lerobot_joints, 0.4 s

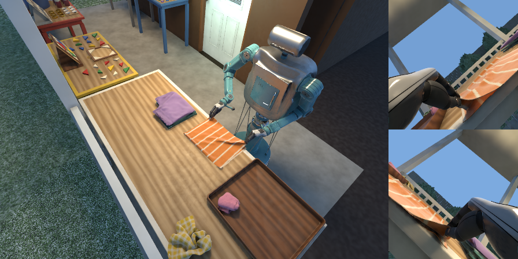R joints -2 41 -47 110 -83 -44 111, 428 -182 837, 76 11 -64, 63 10 77, 0, tips 14 37 125, 18 49 125, 4 47 126. L joints -28 -1 -8 120 24 -4 -29, 395 150 854, 71 -11 -70, -69 10 -72, 0, tips 13 -38 126, 19 -50 125, 4 -48 126. Torso joints 328. Base. Camera 1215 565 1970, -41 -49 -77, -80 60 4
{"right_j1.pos": -1.9, "right_j2.pos": 41.1, "right_j3.pos": -47.1, "right_j4.pos": 109.8, "right_j5.pos": -83.3, "right_j6.pos": -43.9, "right_j7.pos": 111.2, "right_grip.pos": 0, "right_thumb_x.pos": 14.0, "right_thumb_y.pos": 37.0, "right_thumb_z.pos": 124.9, "right_index_x.pos": 17.7, "right_index_y.pos": 48.9, "right_index_z.pos": 124.9, "right_middle_x.pos": 3.7, "right_middle_y.pos": 46.9, "right_middle_z.pos": 125.7, "left_j1.pos": -27.8, "left_j2.pos": -1.0, "left_j3.pos": -8.2, "left_j4.pos": 120.0, "left_j5.pos": 24.2, "left_j6.pos": -4.0, "left_j7.pos": -29.4, "left_grip.pos": 0, "left_thumb_x.pos": 13.5, "left_thumb_y.pos": -38.3, "left_thumb_z.pos": 125.6, "left_index_x.pos": 18.8, "left_index_y.pos": -49.6, "left_index_z.pos": 125.1, "left_middle_x.pos": 4.4, "left_middle_y.pos": -47.8, "left_middle_z.pos": 126.1, "t1.pos": 328.3, "forward.pos": 0.0, "left.pos": 0.0, "turn_left.pos": 0.0}

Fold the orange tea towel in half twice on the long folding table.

{"right_j1.pos": -1.0, "right_j2.pos": 43.2, "right_j3.pos": -45.0, "right_j4.pos": 116.9, "right_j5.pos": -68.3, "right_j6.pos": -42.2, "right_j7.pos": 98.6, "right_grip.pos": 0, "right_thumb_x.pos": 17.4, "right_thumb_y.pos": 59.8, "right_thumb_z.pos": 116.2, "right_index_x.pos": 19.7, "right_index_y.pos": 34.4, "right_index_z.pos": 118.6, "right_middle_x.pos": 4.7, "right_middle_y.pos": 39.7, "right_middle_z.pos": 122.0, "left_j1.pos": -27.1, "left_j2.pos": -1.9, "left_j3.pos": -7.6, "left_j4.pos": 120.1, "left_j5.pos": 23.6, "left_j6.pos": -5.0, "left_j7.pos": -29.7, "left_grip.pos": 0, "left_thumb_x.pos": 16.9, "left_thumb_y.pos": -63.4, "left_thumb_z.pos": 115.9, "left_index_x.pos": 19.4, "left_index_y.pos": -36.2, "left_index_z.pos": 119.5, "left_middle_x.pos": 4.9, "left_middle_y.pos": -39.8, "left_middle_z.pos": 121.5, "t1.pos": 328.4, "forward.pos": 0.2, "left.pos": 0.0, "turn_left.pos": 0.0}
